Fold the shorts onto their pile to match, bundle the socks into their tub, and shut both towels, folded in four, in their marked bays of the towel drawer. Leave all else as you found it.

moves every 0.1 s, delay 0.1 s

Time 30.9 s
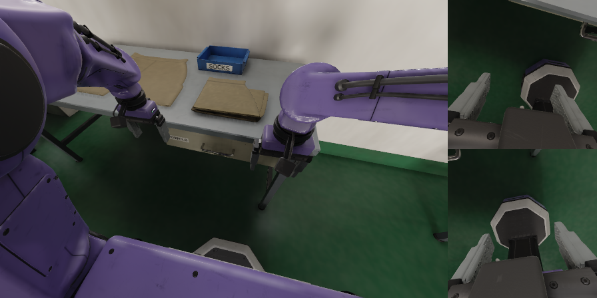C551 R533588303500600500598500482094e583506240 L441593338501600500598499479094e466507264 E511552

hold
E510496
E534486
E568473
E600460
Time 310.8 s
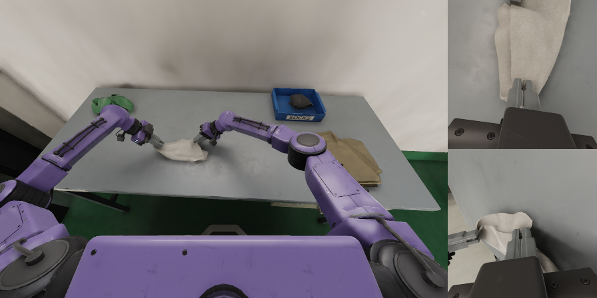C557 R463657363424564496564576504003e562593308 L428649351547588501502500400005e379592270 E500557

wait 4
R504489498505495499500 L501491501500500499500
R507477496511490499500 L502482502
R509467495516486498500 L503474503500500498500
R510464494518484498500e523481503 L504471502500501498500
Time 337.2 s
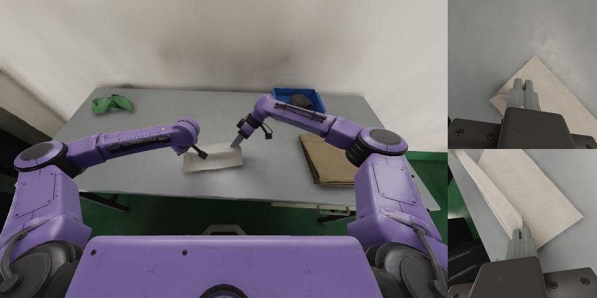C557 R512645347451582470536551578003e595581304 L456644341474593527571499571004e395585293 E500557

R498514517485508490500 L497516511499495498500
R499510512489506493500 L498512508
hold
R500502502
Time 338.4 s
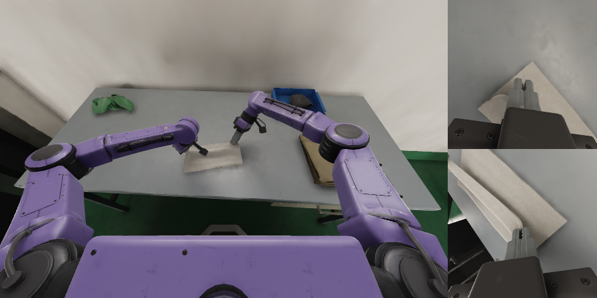C557 R511651355456580460546558567003e579584309 L455651346475594524567499574004e397588293 E500557

R501516513497501499500 L496515511499498498500
R502515513497501499500 L496515511499498498500
R502516513 L495515512e504509500
R502516512498501499500 L496514511498498499500e505511500
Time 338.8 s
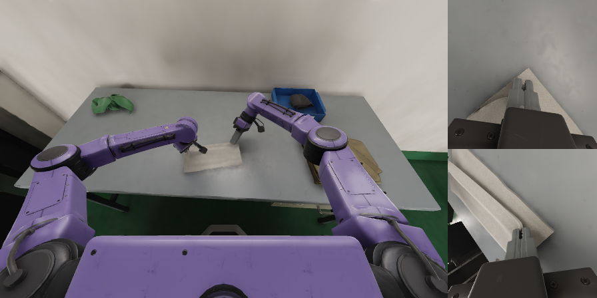C557 R512656359456579458547561564003e569589309 L454656350477595522566499575004e398590294 E500557

L496510508499499499500e503507500
R502506504 L497506504
hold
hold
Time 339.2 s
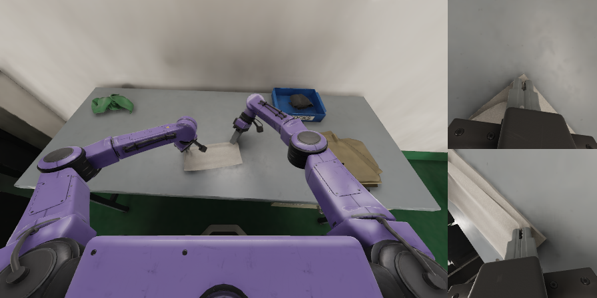C557 R512659361456579457548561563003e561592309 L454659352478595521565498576004e399592294 E500557

hold
hold
R502500504502500498500 L496501504
R502500506504500497500 L495501507
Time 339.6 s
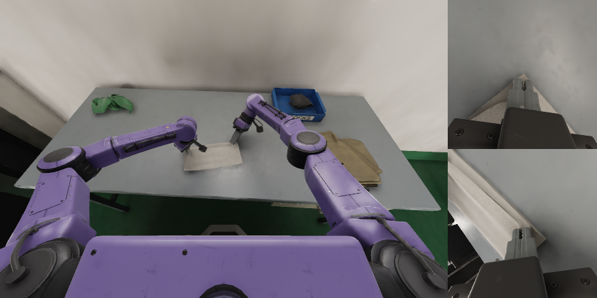C557 R511659361456579457548561563003e561592309 L453659352478595521565498576004e399592294 E500557

R503500508507501496500 L494500510
R503501508507501496500 L494500511
R504500507506501496500
R504500504 L496500505
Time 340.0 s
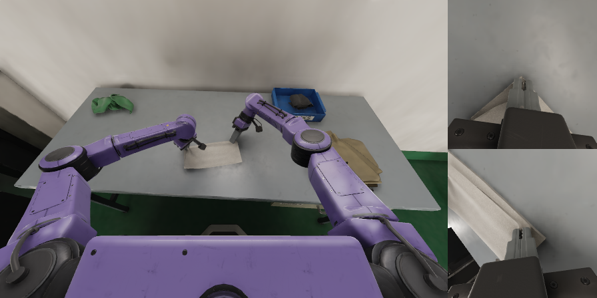C557 R511660363458583463550555567003e564590309 L452659356478595521565498576004e400592294 E500557

L496500502
hold
hold
R504499501501500499515 L497499500500500501514
R503497500501500499509 L497499500500500501519
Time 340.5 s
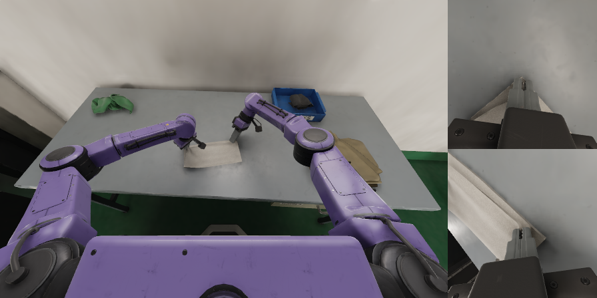C557 R511660363458584464551554567003e565589309 L452659356478595521565498576004e400591294 E500557

R500496500
R498496499 L500499500500500501511
R498496499500500500506 L500498500
R499495499500500500511 L500497499500500500506
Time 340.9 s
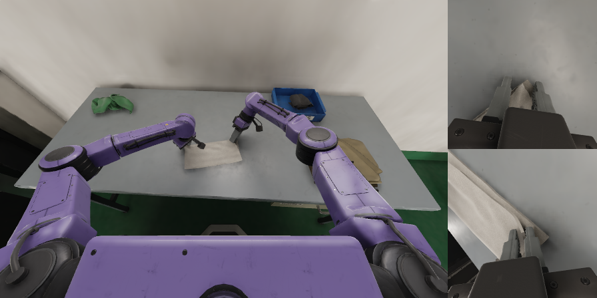C557 R512659363459584465551553568012e567588310 L452659356477595521565499576034e400591294 E500557

R502494503501500499500 L501493500499501499500
R505492508502500497504 L501488501498501498506
R508489509503500496500 L500483501497502497500e497495499
R510486508504500495506 L498481501496502497507e496496498
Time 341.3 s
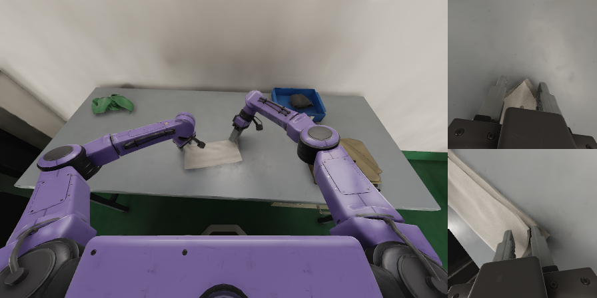C557 R512657365460585466552551568027e566586310 L452656356479596520566499575046e399590294 E500557

R512483505505501495500 L498478500496505497500
R514481502505502494507 L497477499496507498507
R515478499506504494500e535479498 L496474498497512498500
R517475496507506493507 L494473496497515499506
